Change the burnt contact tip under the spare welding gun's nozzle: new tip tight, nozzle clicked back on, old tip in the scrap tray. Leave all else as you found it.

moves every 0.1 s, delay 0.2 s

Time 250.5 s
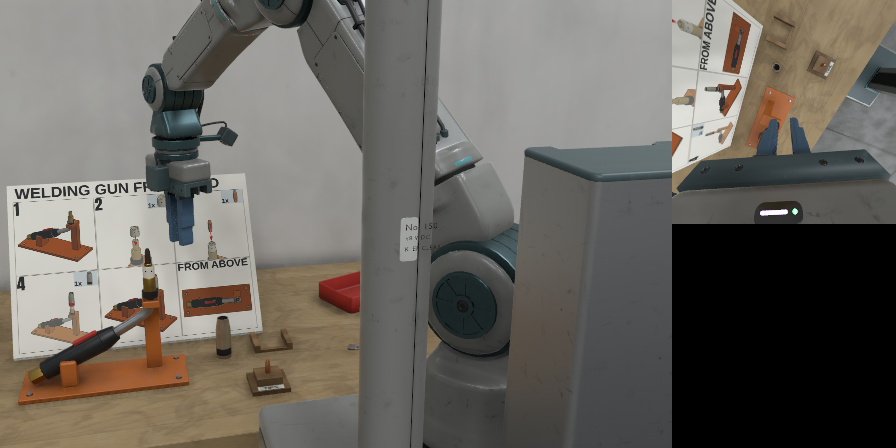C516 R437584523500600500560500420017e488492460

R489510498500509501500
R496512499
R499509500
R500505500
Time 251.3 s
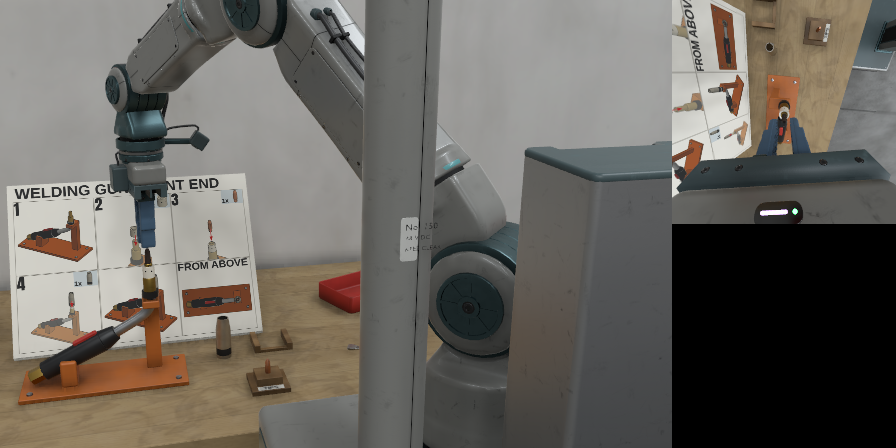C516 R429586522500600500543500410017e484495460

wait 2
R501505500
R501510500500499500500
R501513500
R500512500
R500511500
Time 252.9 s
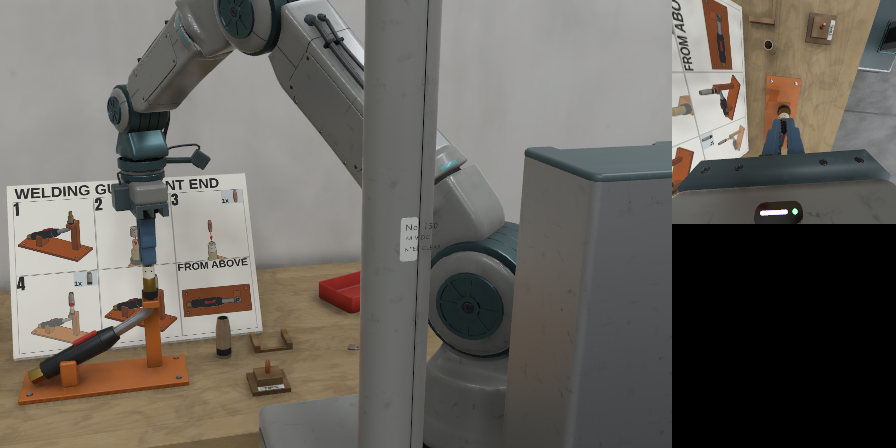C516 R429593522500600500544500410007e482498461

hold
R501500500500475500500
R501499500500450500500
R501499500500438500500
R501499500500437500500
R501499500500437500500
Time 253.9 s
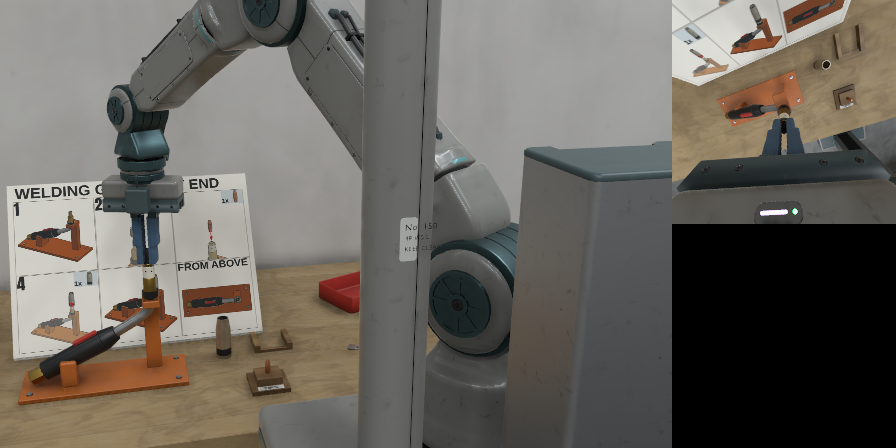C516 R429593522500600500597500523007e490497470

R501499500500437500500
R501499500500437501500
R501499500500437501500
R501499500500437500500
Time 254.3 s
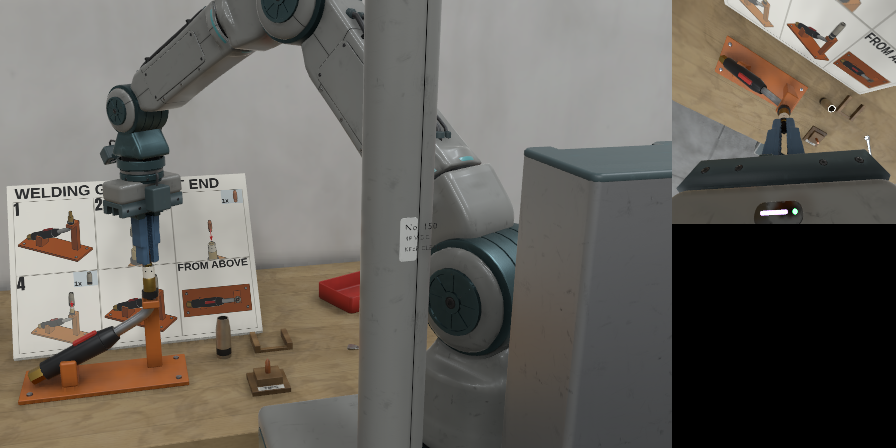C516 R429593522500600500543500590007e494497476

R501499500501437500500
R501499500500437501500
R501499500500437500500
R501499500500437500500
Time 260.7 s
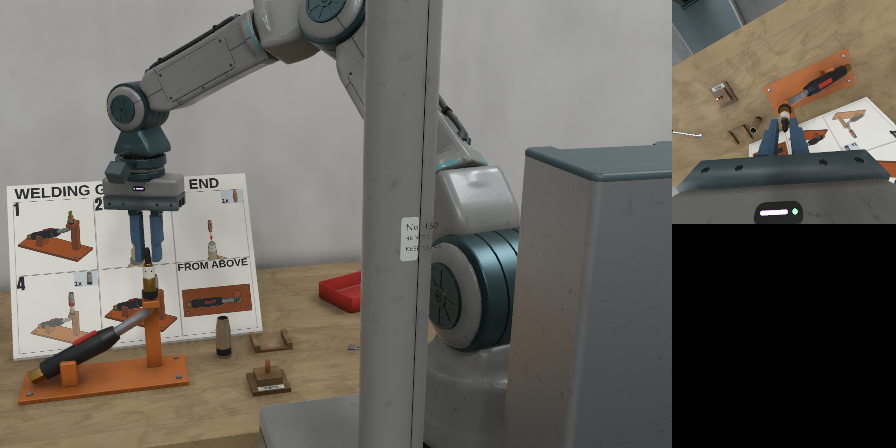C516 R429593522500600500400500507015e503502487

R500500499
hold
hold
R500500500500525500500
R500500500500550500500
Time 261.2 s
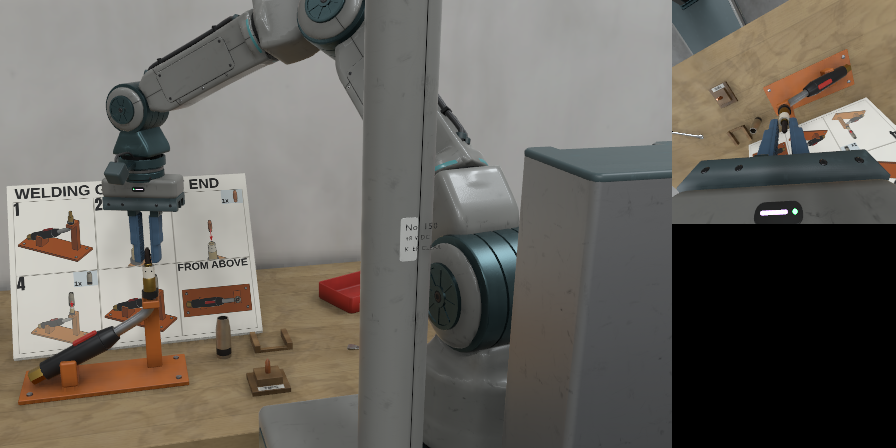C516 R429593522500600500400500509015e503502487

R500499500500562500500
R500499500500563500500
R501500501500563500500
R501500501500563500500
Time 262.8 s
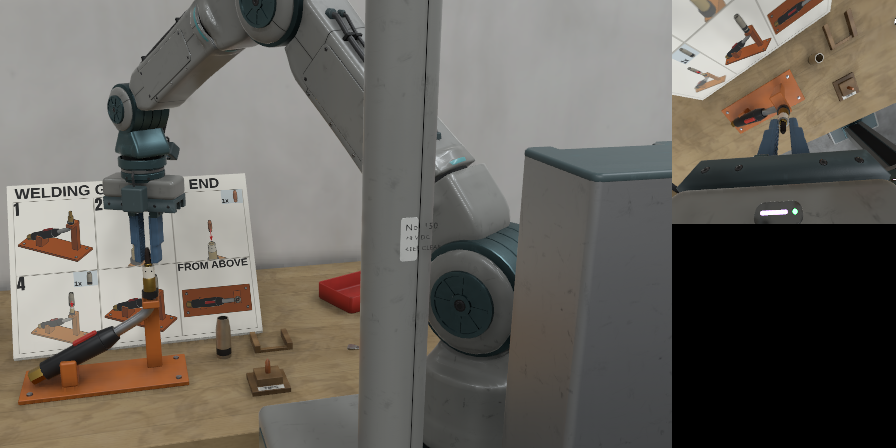C516 R429593522500600500587500451015e486497465

R501500500500546500500
R500500500500530500485
R500500500500515500500
hold
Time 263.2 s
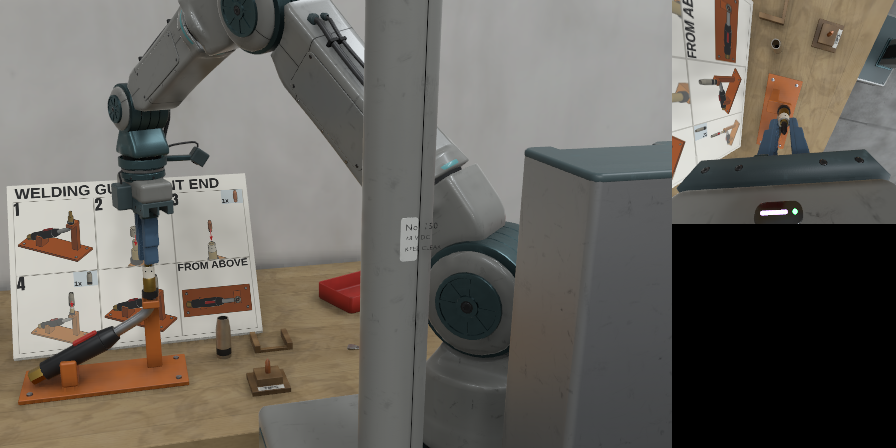C516 R429593522500600500548500412015e483497462

hold
R501500500500495500500
R501500500500475500500
R501499500501452500500
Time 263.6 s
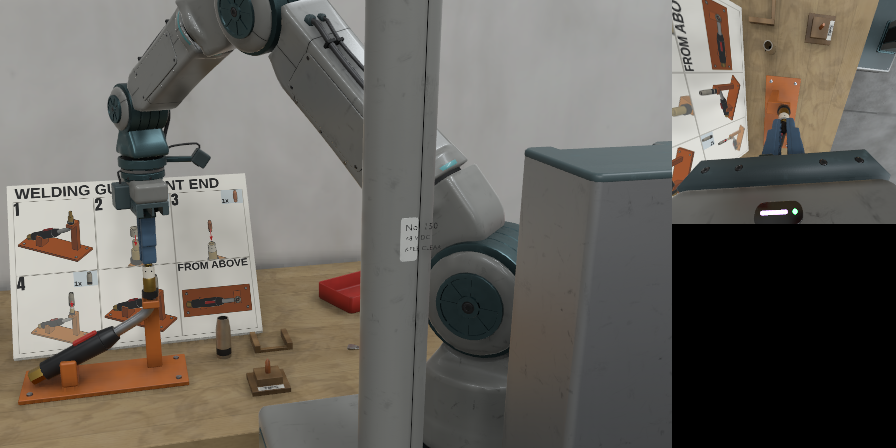C516 R429593522500600500546500411007e483497462

R501499500500440500500
R501499500500437500500
R501499500500437500500
R501499500500437500500
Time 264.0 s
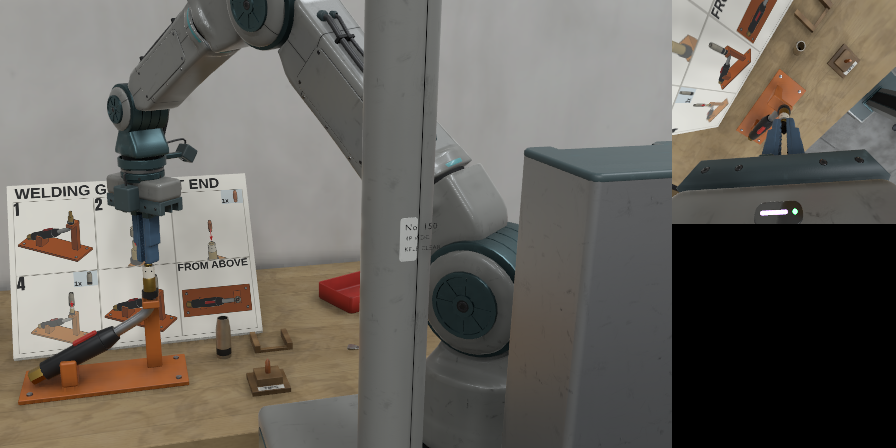C516 R429593522500600500598500478007e487497466

R501499500500437500500
R501499500500437500500
R501499500500437500500
R501499500500437500500
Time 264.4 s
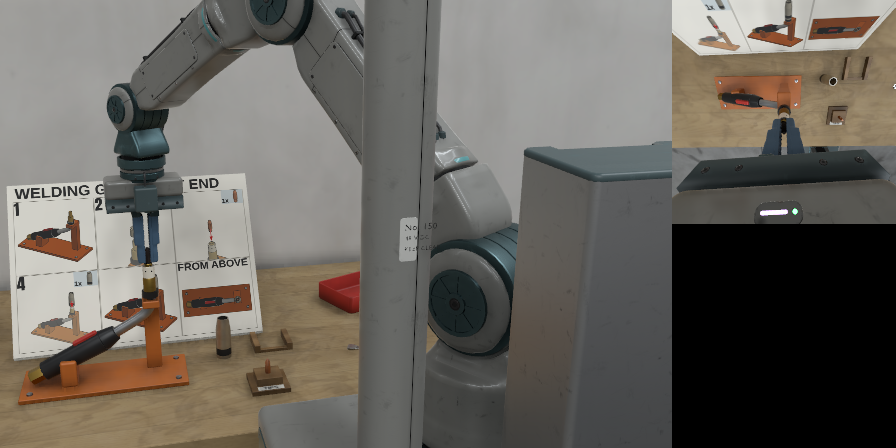C516 R429593522500600500585500553007e491497471

R502499500500437500500
R502499500500437500500
R502499500500437500500
R502499500500437500500
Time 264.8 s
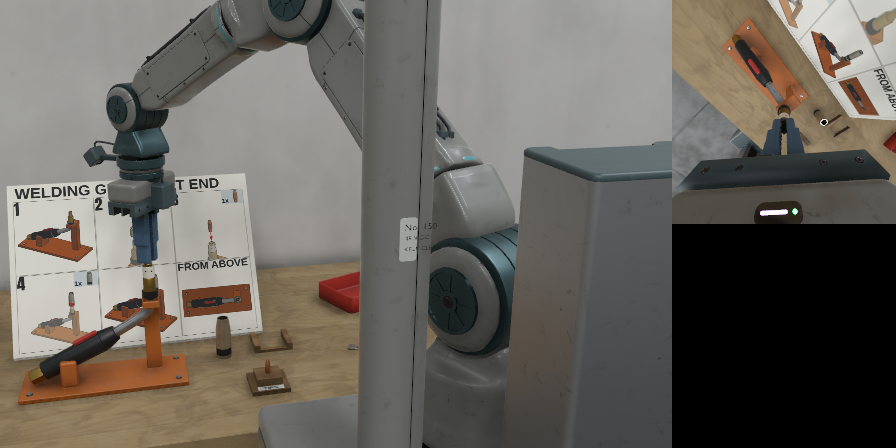C516 R429593522500600500511500599007e495497477

R502499500500437500500
R502499500500437500500
R502499501500436500500
R502499501500439500500
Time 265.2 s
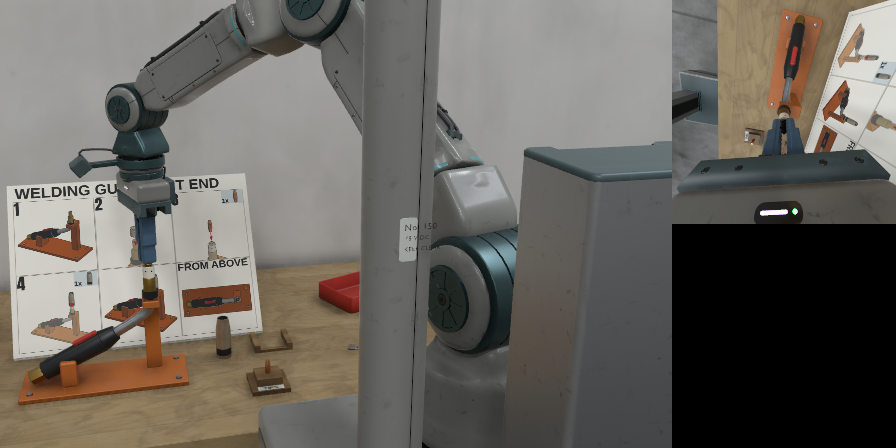C516 R429593522500600500422500562007e500499482

R502499501500453500500
R501499501500470500514
R501499501500486500508
hold
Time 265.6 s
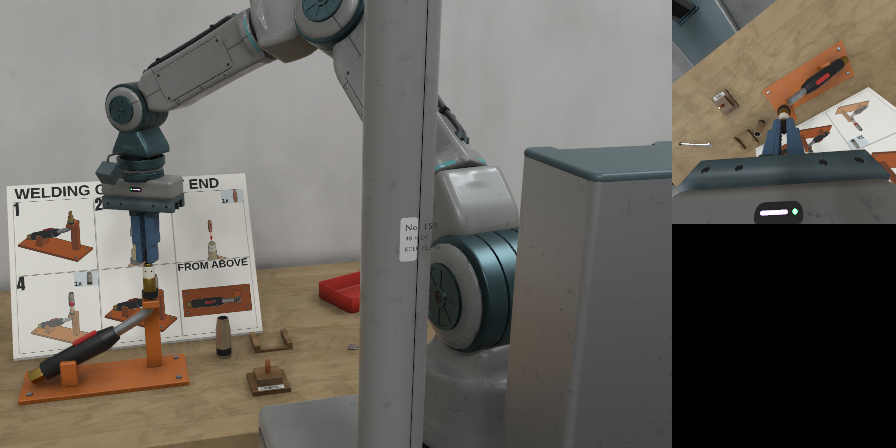C516 R429593522500600500400500508021e503501487

hold
R500500499500500500500
R500500499
hold
hold
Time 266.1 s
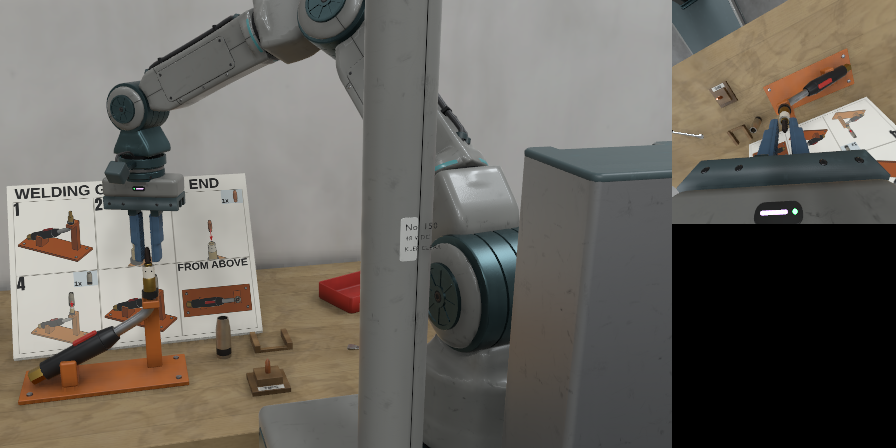C516 R429593522500600500400500506015e503501487

hold
R500500500500525500500
R500500500500550500500
R500499500500562500500
R500500500500563500500
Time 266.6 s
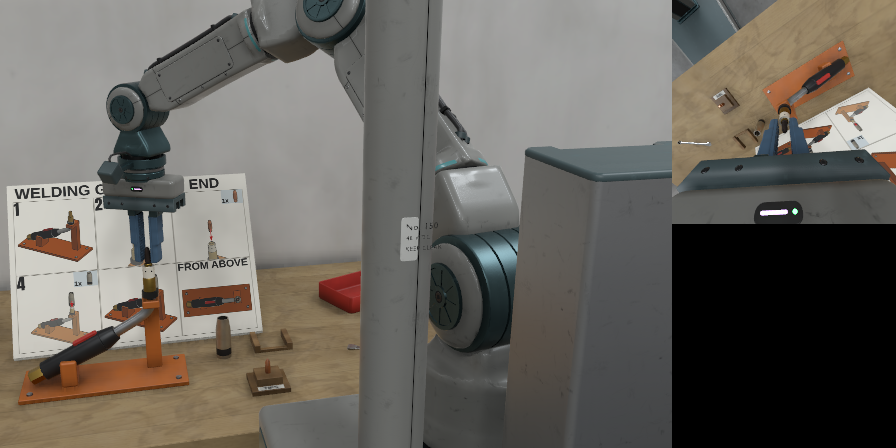C516 R429593522500600500413500549015e502500485

R501500501500563500500
R501500500500563500500
R501500500500563500500
R500500500500564500500
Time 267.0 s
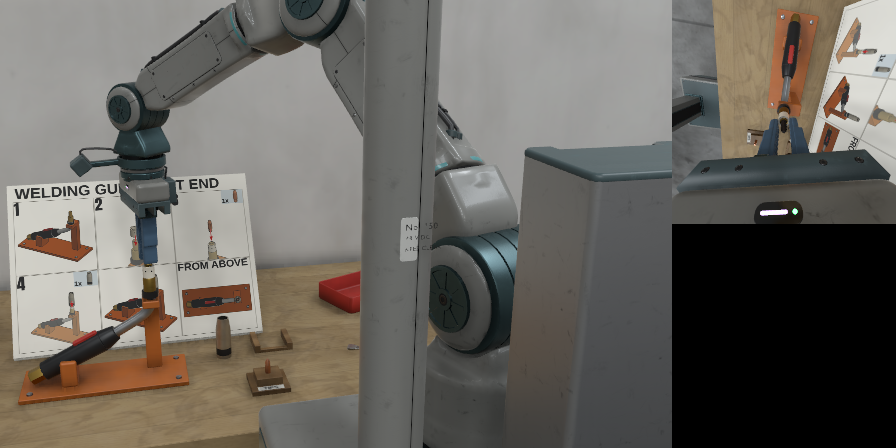C516 R429593522500600500472500596015e497498479

R500499500500563500500
R500499500499563500500
R500500500499563500500
R500501500500563500500
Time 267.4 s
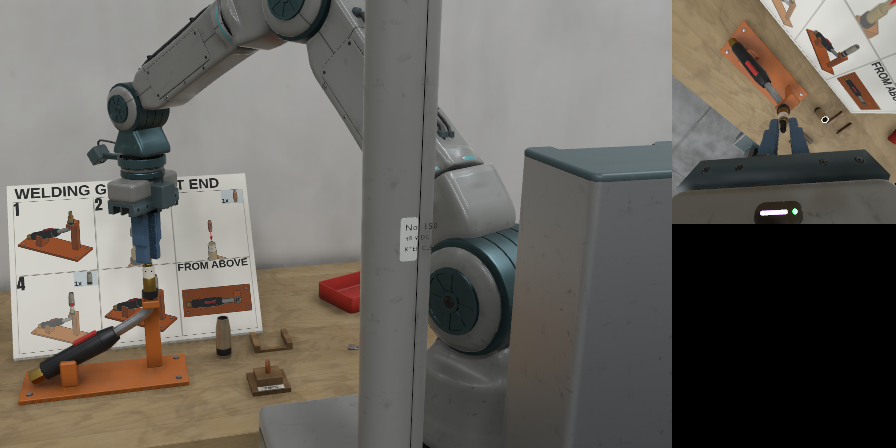C516 R429592522500600500567500574015e493497473

R500500500500563500500
R500499500500563500500
R500500500500563500500
R500501499500563500500
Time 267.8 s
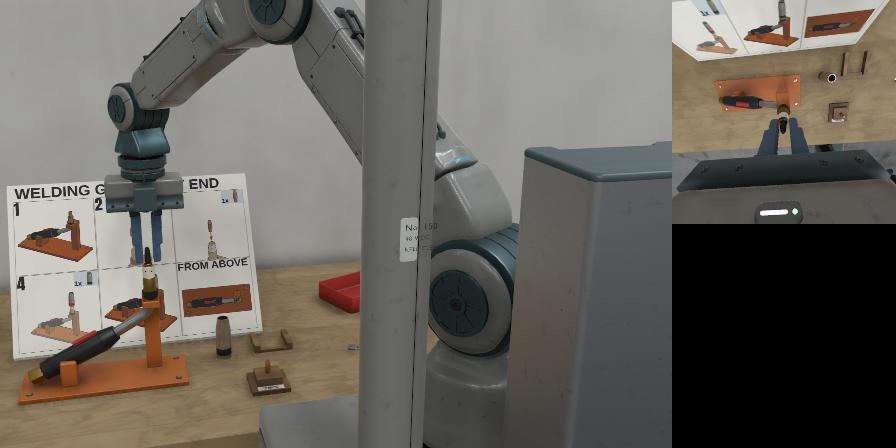C516 R429592522500600500600500494015e489496468

R500500499499563500500
R501500500499560500500
R501500501500547500500
R500500500500530500485
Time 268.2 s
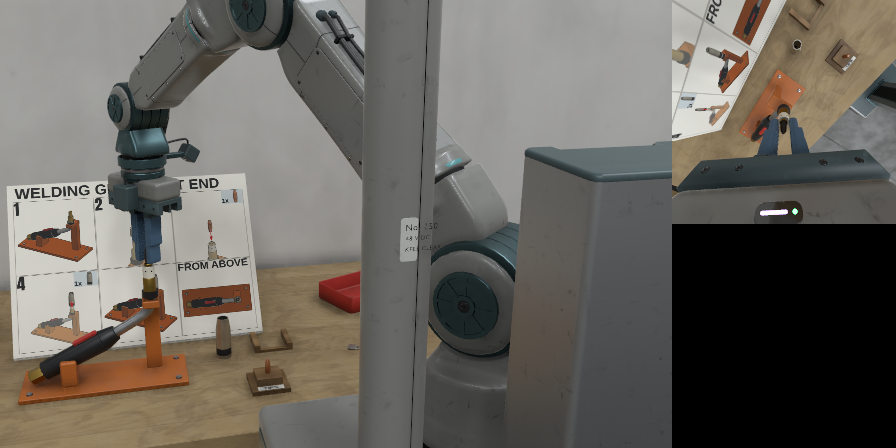C516 R429593522500600500567500426015e484497463

R500499500500515500500
hold
hold
R500500500500495500500
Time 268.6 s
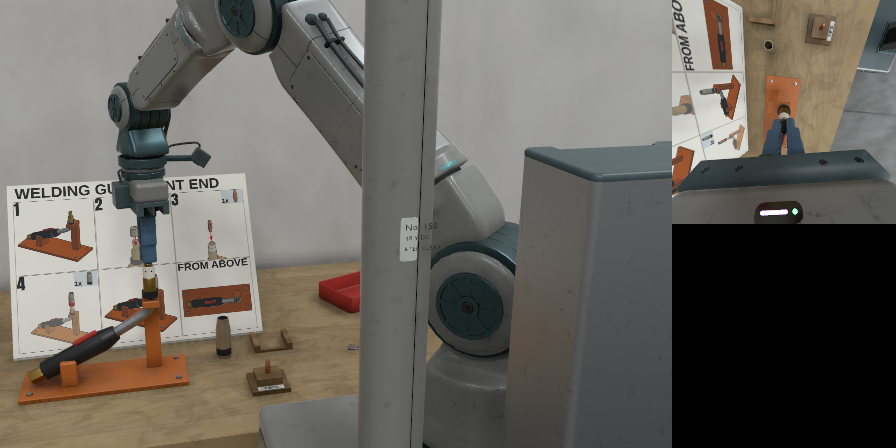C516 R429593522500600500544500410007e483497461

R500500500500475500500
R500500500500452500500
R500500500500439500500
R500500500500437500500
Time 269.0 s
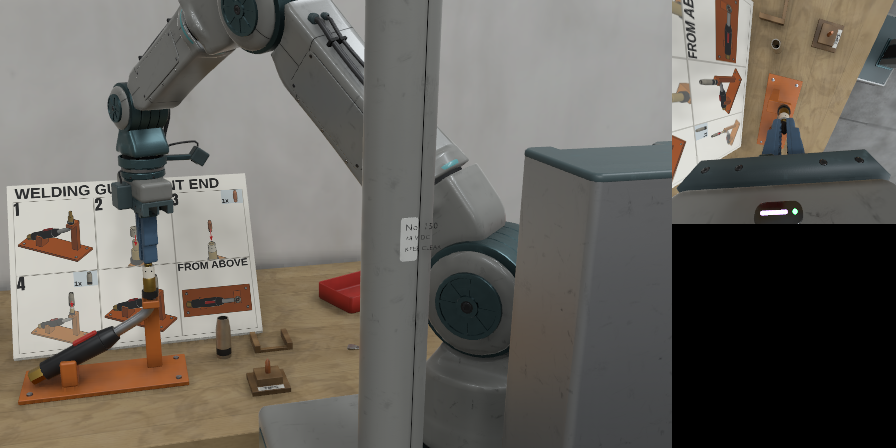C516 R429593522500600500578500438007e484497463

R501500500500437500500
R501500499500437500500
R501500499500437500500
R501500499500437500500
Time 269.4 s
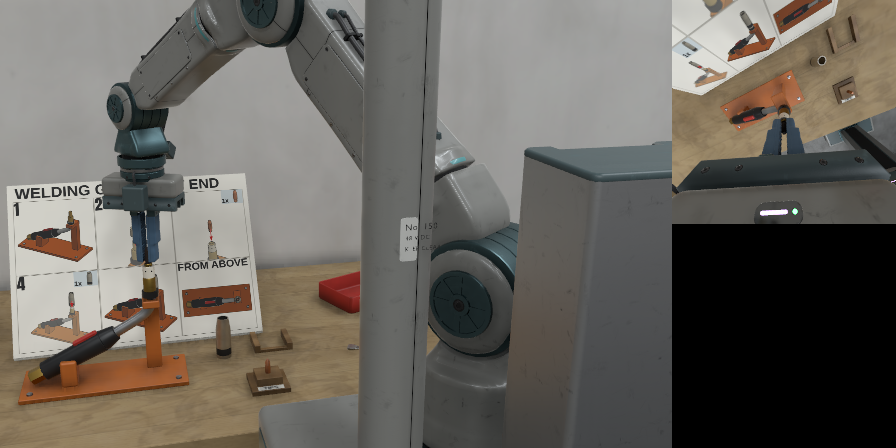C516 R429593522500600500599500512007e489496469

R502500499500437500500
R502499499500437500500
R502499500500437500500
R502499500500437500500
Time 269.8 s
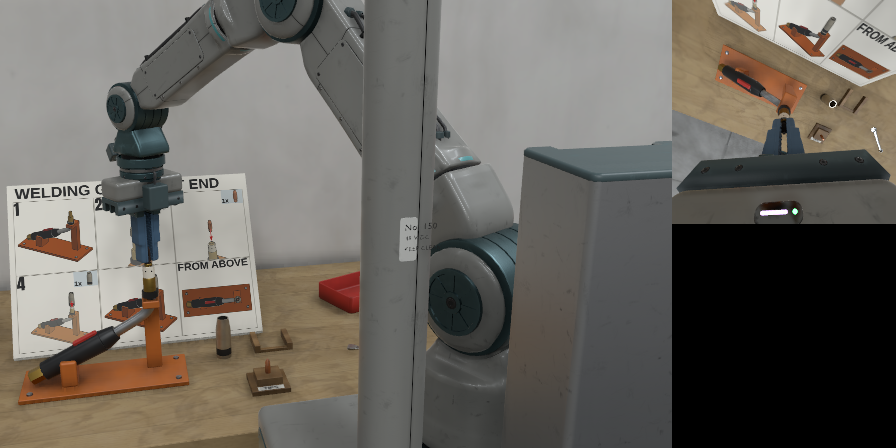C516 R429593522500600500553500585007e493497474

R502499500500437500500
R502499500500437500500
R502499500500437500500
R502499500500437500500
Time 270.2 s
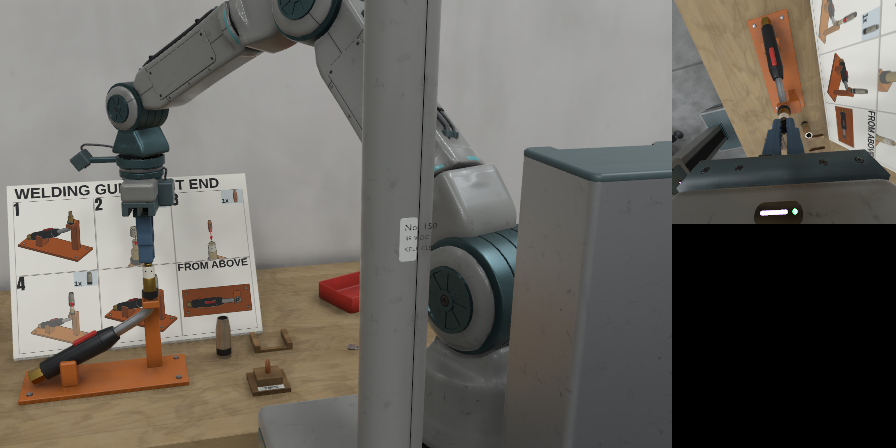C516 R429593522500600500456500590007e498498479

R502499501500437500500
R502499501500440500500
R502499501501453500500
R502499501501470500514
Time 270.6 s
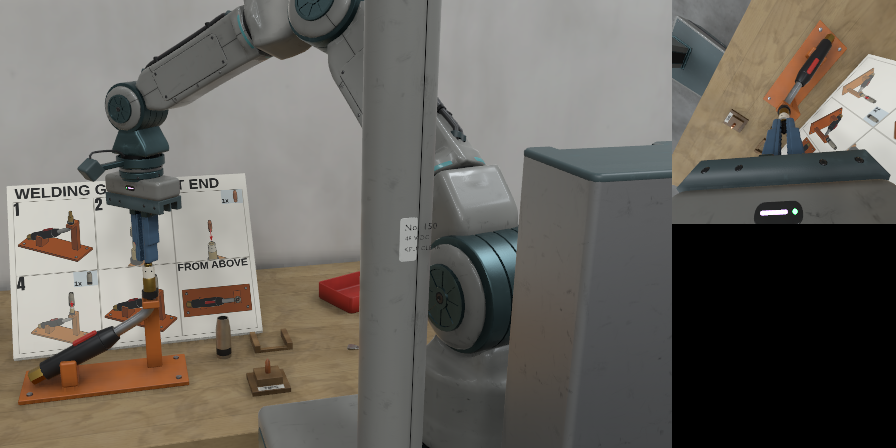C516 R429593522500600500403500526007e502501485

R502499501500485500508
R501500501
hold
R499500499
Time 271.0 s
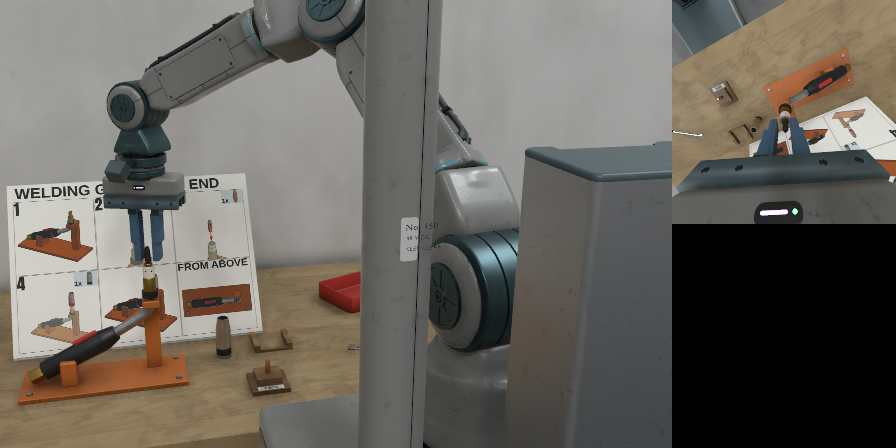C516 R430592522500600500400500506015e504501487

hold
hold
hold
R500500500500525500500
R500500500500550500500
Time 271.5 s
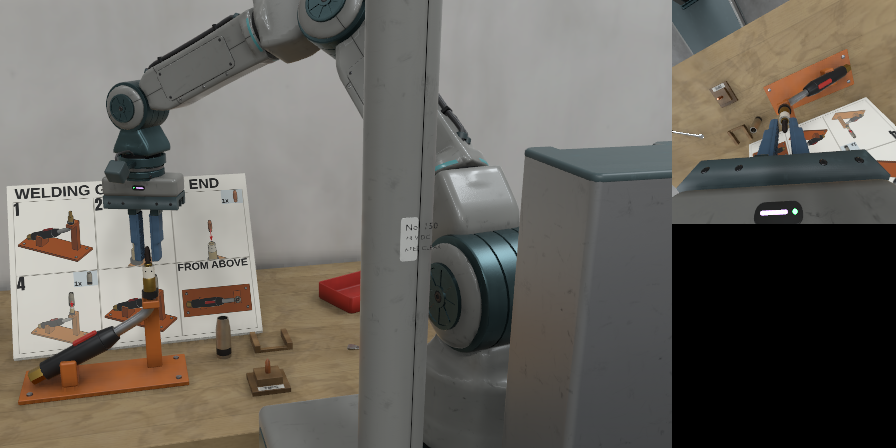C516 R429592522500600500400500506015e503501487

R499500500500562500500
R500500500500563500500
R500500500500563500500
R501499500500563500500
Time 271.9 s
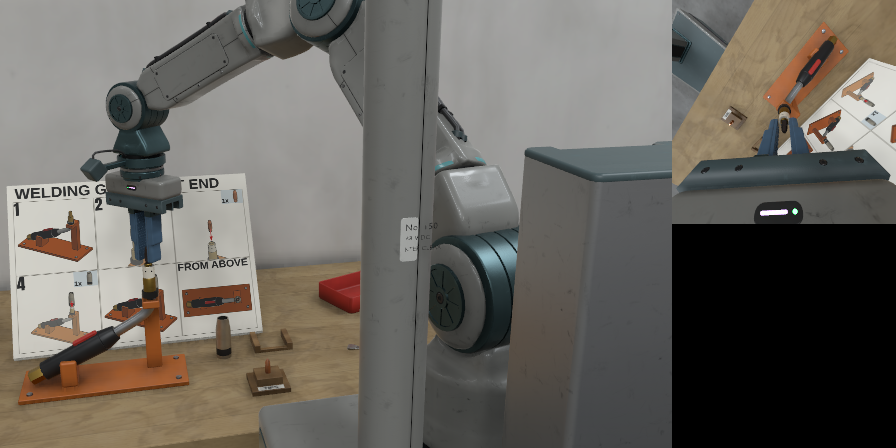C516 R429593522500600500433500575015e500499482

R501500500500563500500
R501500501500564500500
R500500500500563500500
R500500500500563500500
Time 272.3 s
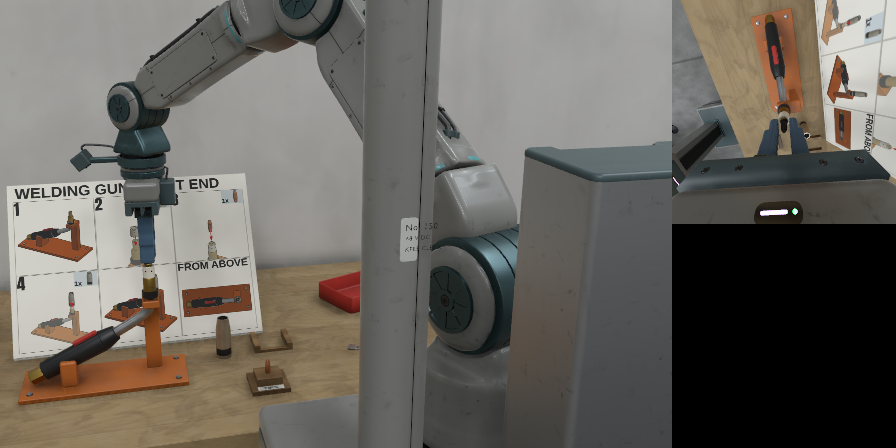C516 R429592522500600500517500599015e495497476

R500500500499563500500
R500500500499563500500
R500500500500563500500
R500500500500563500500
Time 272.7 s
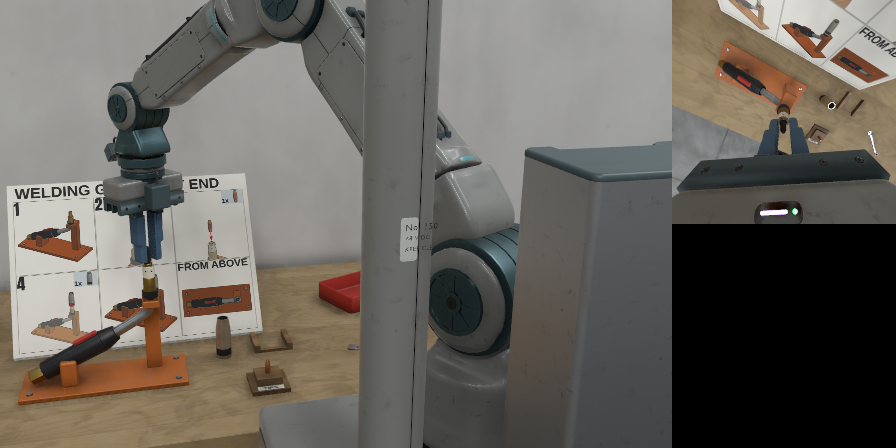C516 R429592522500600500588500548015e491496471

R500500499500563500500
R501500500499563500500
R501500500499563500500
R500500500500561500500
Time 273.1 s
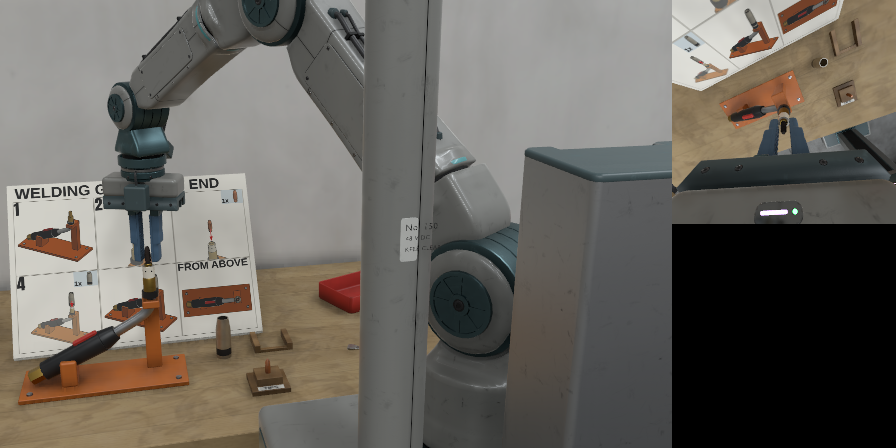C516 R429592522500600500596500472015e486496465

R500500500500547499500
R500500500500530500485
R500500501500514500500
hold
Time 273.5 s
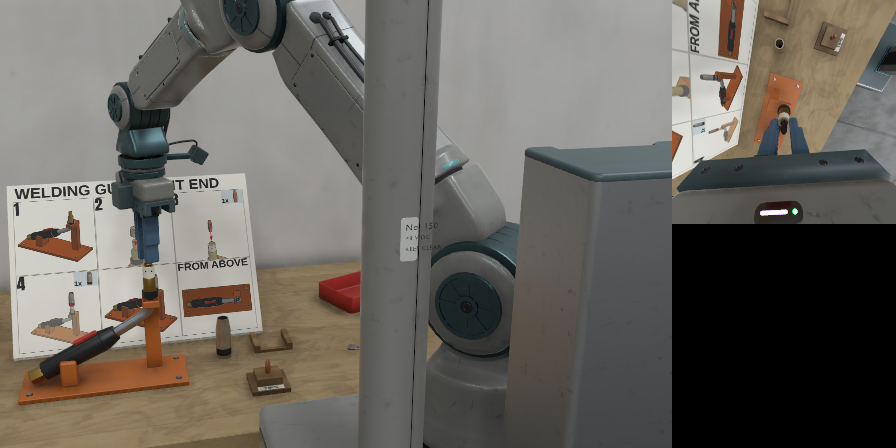C516 R429592522500600500551500414015e483497462

R500499500
R500499500500496500500
R500499500500475500500
R500499500500452500500
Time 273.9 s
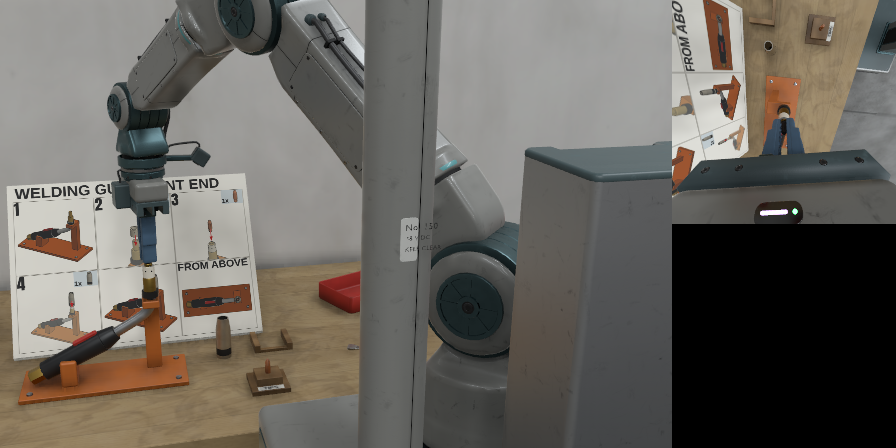C516 R429593522500600500546500411007e483497462

R500499500500440501500
R501499500500437501500
R501499500500437500500
R500499499500437500500
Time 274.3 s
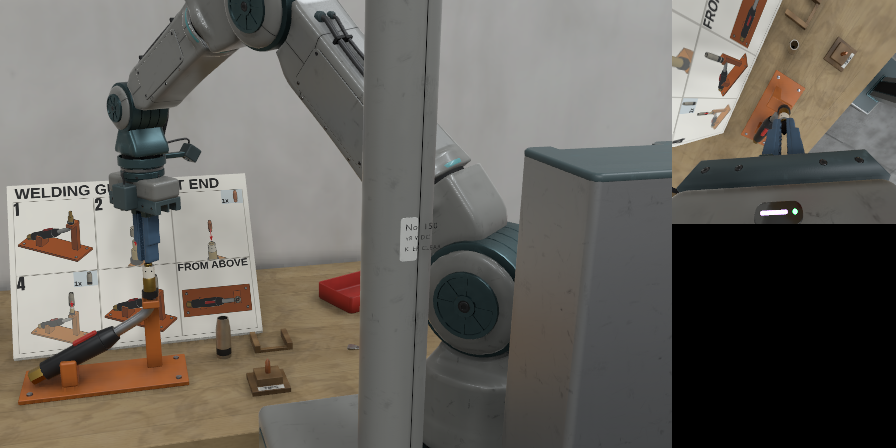C516 R429593522500600500594500467007e487496466

R501499499500437500500
R501499499500437500500
R502499499500437500500
R502499499500437500500
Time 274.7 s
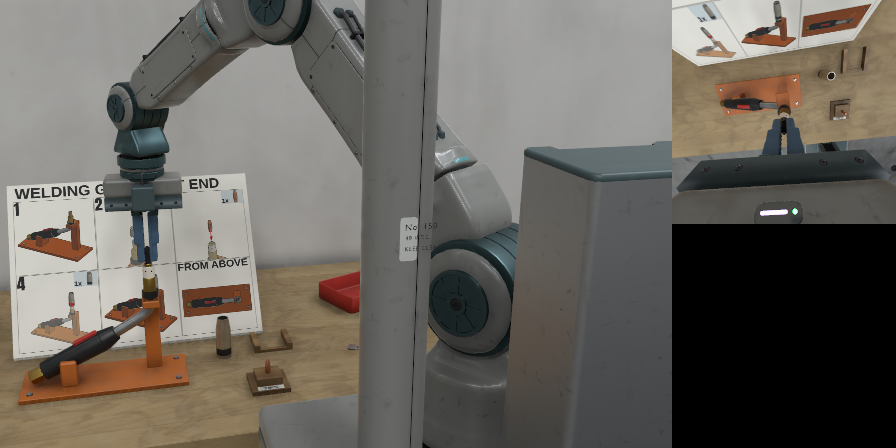C516 R429593522500600500590500544007e491496471

R502499500500437500500
R502499500500437500500
R502499500500437500500
R502499500500437500500
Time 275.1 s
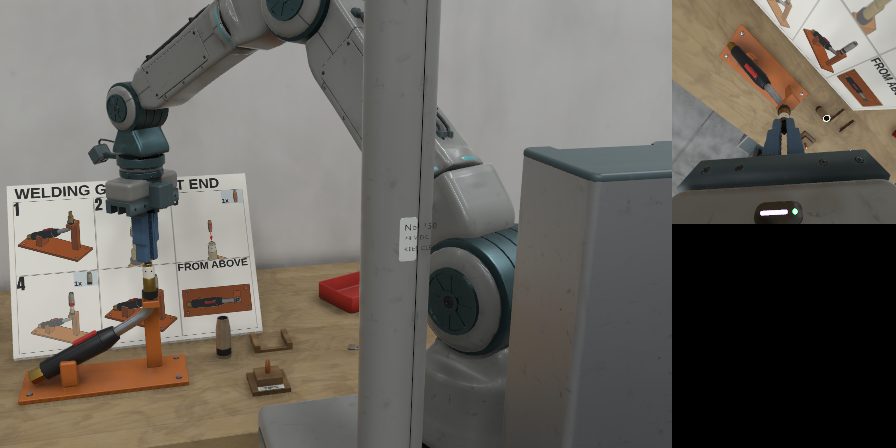C516 R429592522500600500522500598007e496497477

R502499500500437500500
R502499500500437500500
R502499501500437500500
R502499501500439500500
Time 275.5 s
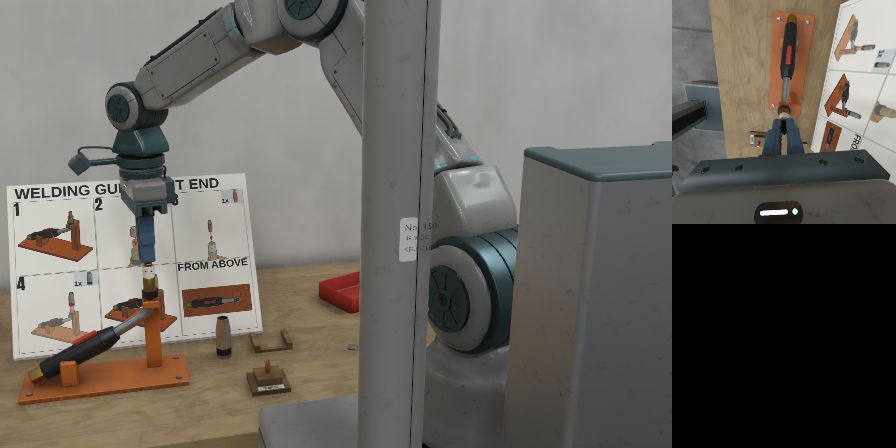C516 R429592522500600500438500578007e500499482

R502499501500453500500
R502499501500470500514
R501499501500486500508
R501499501
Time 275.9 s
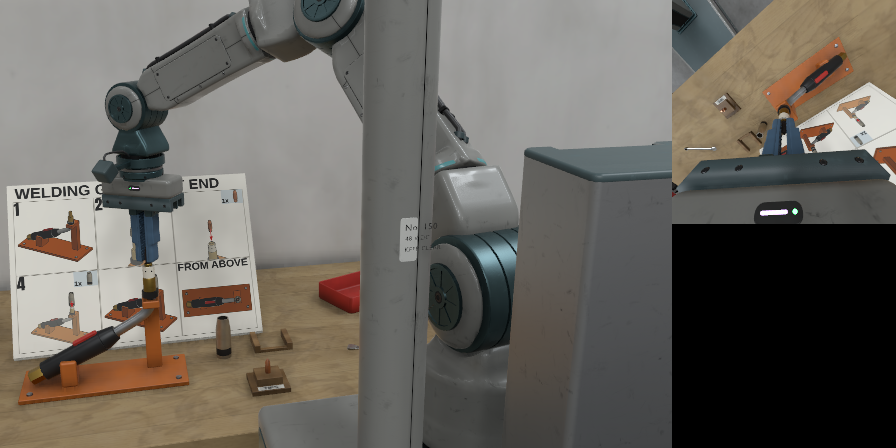C516 R429592522500600500401500514007e503501486

hold
R499500499500500500500
hold
hold
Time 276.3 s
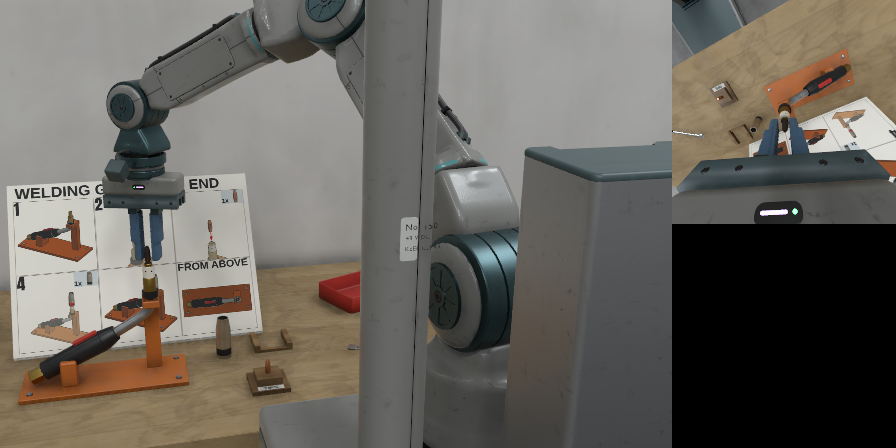C516 R429592522500600500400500507015e503501487

hold
R500500500500525500500
R501500500500550500500
R500500500500562500500
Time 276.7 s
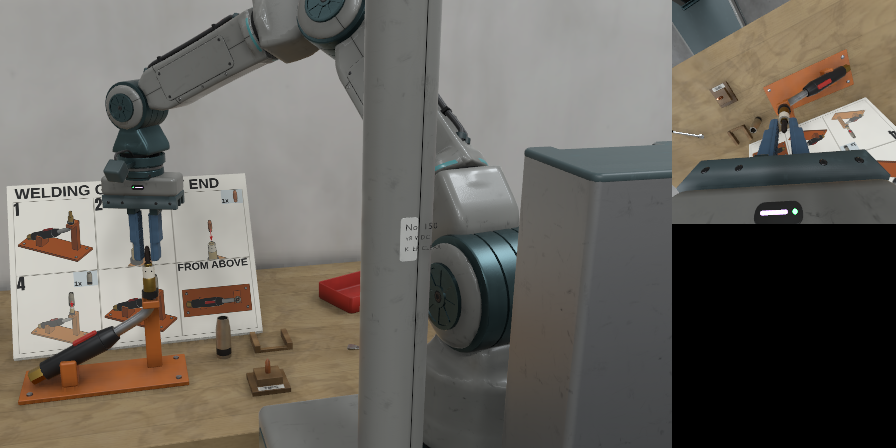C516 R429592522500600500404500528015e503501486

R500500500500563500500
R500500500500563500500
R501499500500563500500
R501500500500563500500
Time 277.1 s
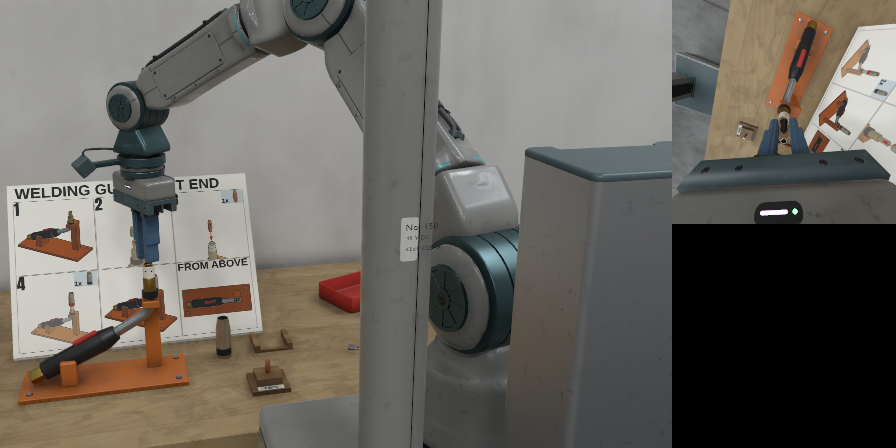C516 R429592522500600500462500592015e499498480

R501500501500564500500
R500500500500563500500
R500500500499563500500
R500500500499563500500
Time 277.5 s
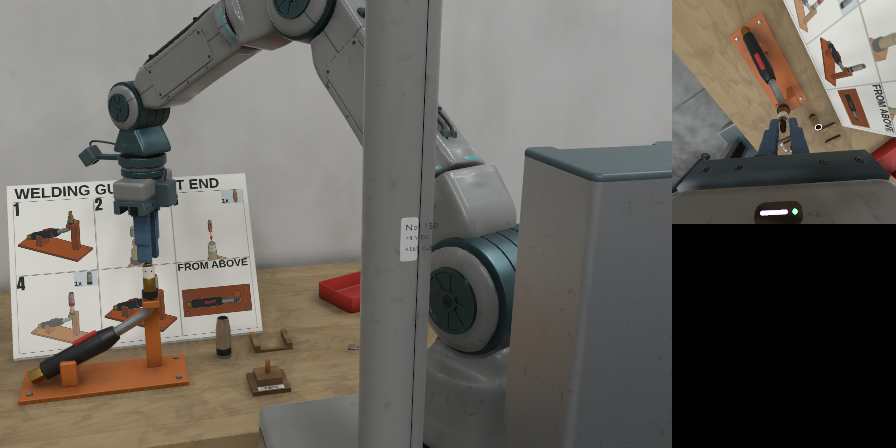C516 R429592522500600500539500592015e494497474

R500500500499563500500
R500500499500563499500
R501500500500563499500
R500500500500563500500
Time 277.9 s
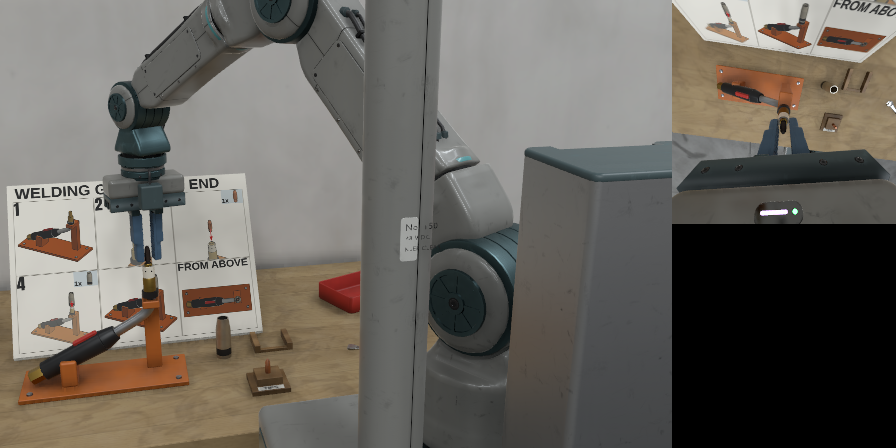C516 R429592522500600500596500527015e490496469

R500500500500563500500
R500500500500563500500
R500500500500560500500
R501500500500547500500
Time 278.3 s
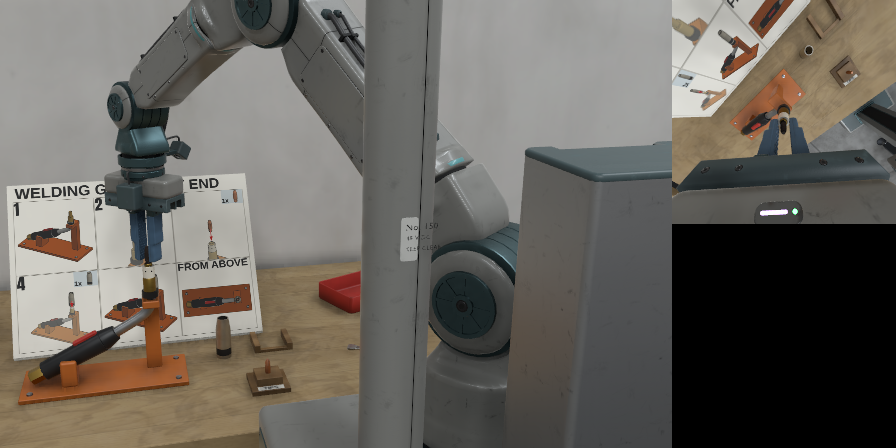C516 R429592522500600500581500442015e485497464

R501500500500530500485
R500500500500515500500
hold
hold
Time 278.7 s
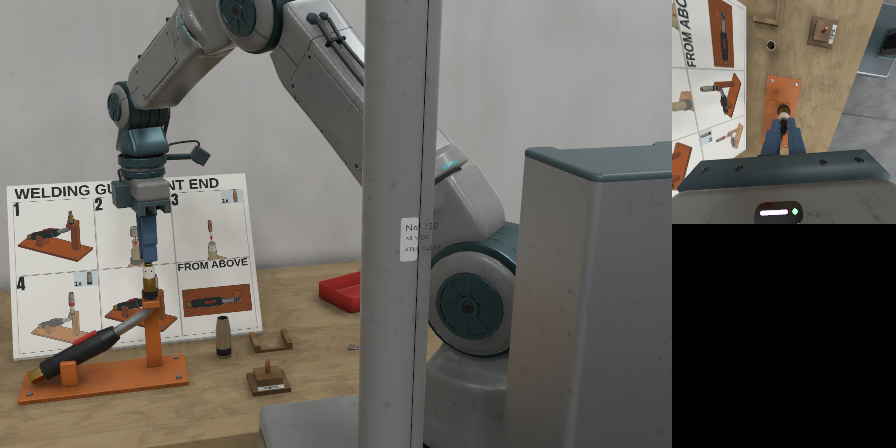C516 R429592522500600500544500410007e483497461

R500500500500495500500
R500500500500475500500
R500500500500452500500
R500500500500439500500
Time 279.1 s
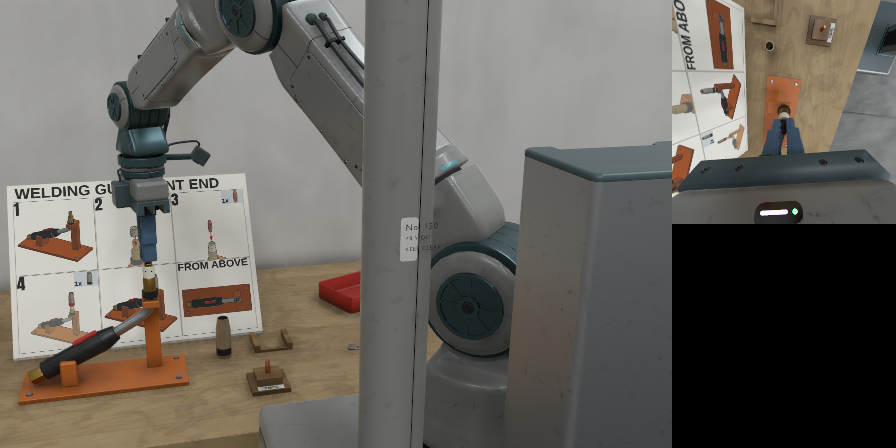C516 R429592522500600500555500417007e483497462

R500500500500437500500
R500500499500437500500
R500499499500437500500
R501499499500437500500
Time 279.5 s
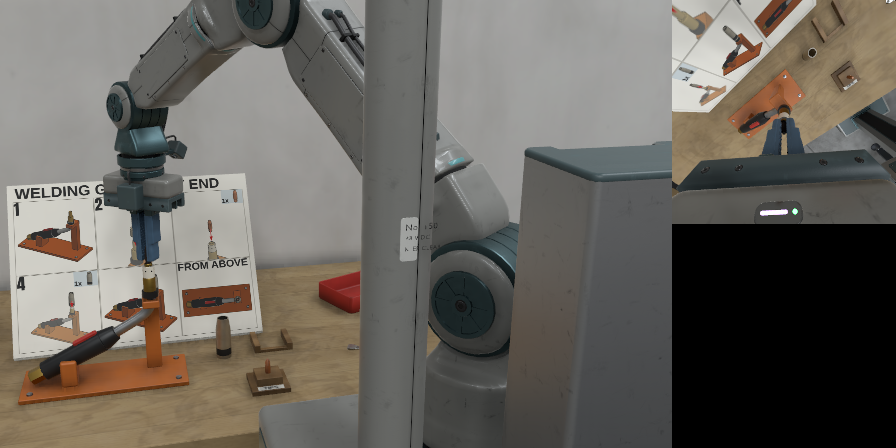C516 R429592522500600501599500489007e488496467

R501499499500437500500
R502499499500437500500
R502499499500437500500
R502499499500437500500
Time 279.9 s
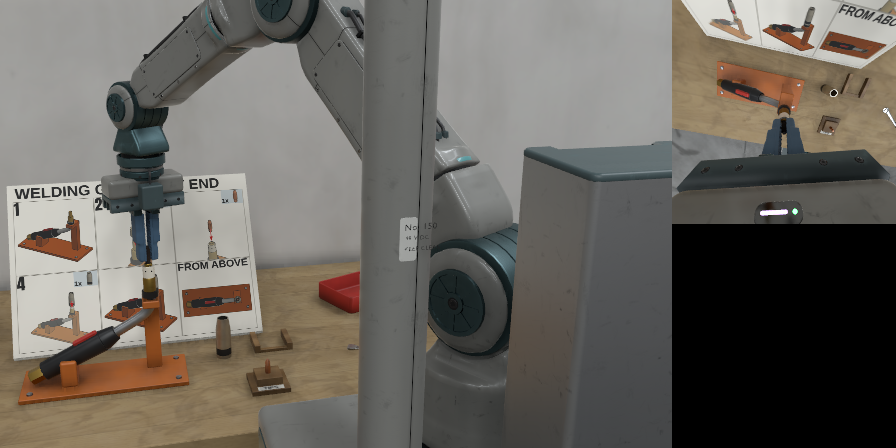C516 R429592522500600501570500571007e492496472

R502499500500437499500
R502499500500437499500
R502499500500437500500
R502499500500437500500
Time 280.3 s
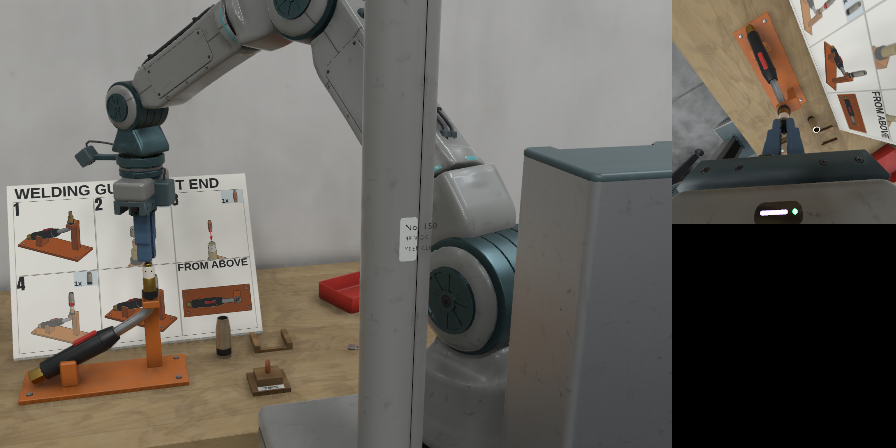C516 R429592522500600500477500597007e497498478

R502499500500437500500
R502499501500437500500
R502499501500440500500
R502500501501453500500
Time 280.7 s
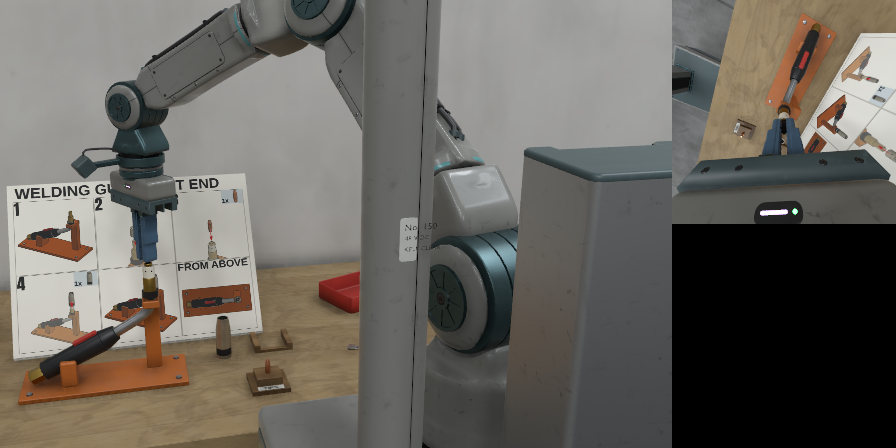C516 R429592522500600500415500553007e501500483

R501500501501470500500
R501499501500485500500
R501497501
hold
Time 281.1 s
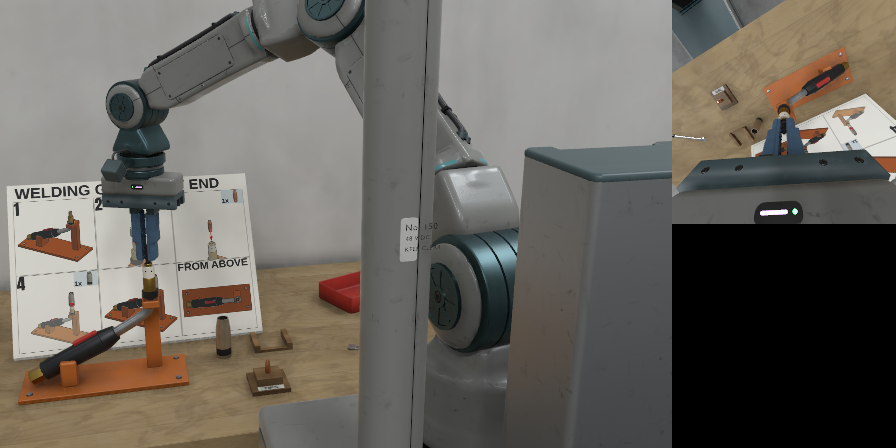C516 R429592522500600500400500506007e504501487

hold
hold
hold
R500492500
R501485501
